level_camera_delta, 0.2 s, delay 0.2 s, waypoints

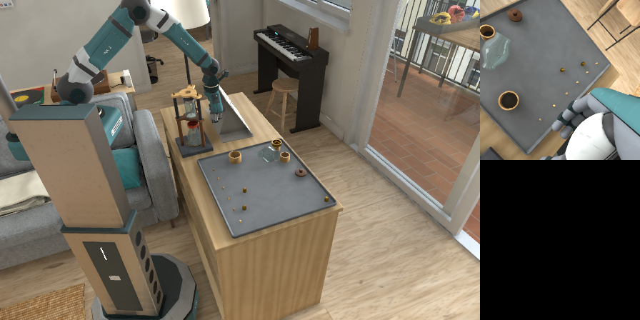R -150 769 1337, -30 80 52, 33 60 -73, 37, tips 15 21 124, 21 72 125, 4 73 125. Base. Camera 1094, -2 62 79, 100 4 0

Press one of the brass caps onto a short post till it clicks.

R520520470503491494501t500499500i500501500m500500500 B500500500
